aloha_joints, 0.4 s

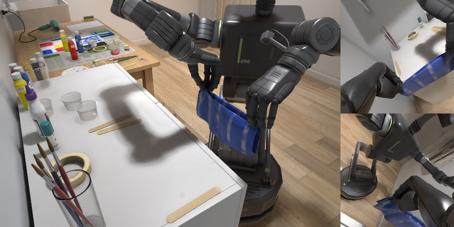R joints 140 45 -122 96 -19 85 78, 411 -163 130, 1 18 -98, -74 67 11, 0, tips 14 39 125, 20 52 126, 4 49 126, -13 47 121, -28 49 110. L joints 110 25 -79 96 79 -66 31, 553 -26 126, 9 -8 -99, -72 68 -11, 0, tips 15 -38 125, 22 -51 126, 4 -50 125, -12 -47 122, -28 -49 109. Torso joints 169. Camera 1052 -94 482, -79 -22 -58, -25 97 -4
[1.926, 0.442, -1.384, 1.672, 1.372, -1.147, 0.547, 0.00, 0.015, -0.038, 0.125, 0.022, -0.051, 0.126, 0.004, -0.050, 0.125, -0.012, -0.047, 0.122, -0.028, -0.049, 0.109, 2.452, 0.791, -2.133, 1.674, -0.337, 1.477, 1.358, 0.00, 0.014, 0.039, 0.125, 0.020, 0.052, 0.126, 0.004, 0.049, 0.126, -0.013, 0.047, 0.121, -0.028, 0.049, 0.110, 0.169]

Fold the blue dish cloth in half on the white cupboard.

[1.927, 0.444, -1.383, 1.673, 1.375, -1.149, 0.546, 0.00, 0.019, -0.072, 0.108, 0.019, -0.030, 0.115, 0.005, -0.042, 0.121, -0.012, -0.048, 0.122, -0.028, -0.049, 0.109, 2.451, 0.791, -2.134, 1.674, -0.337, 1.477, 1.357, 0.00, 0.019, 0.073, 0.108, 0.019, 0.034, 0.117, 0.005, 0.038, 0.120, -0.012, 0.047, 0.121, -0.028, 0.049, 0.110, 0.169]
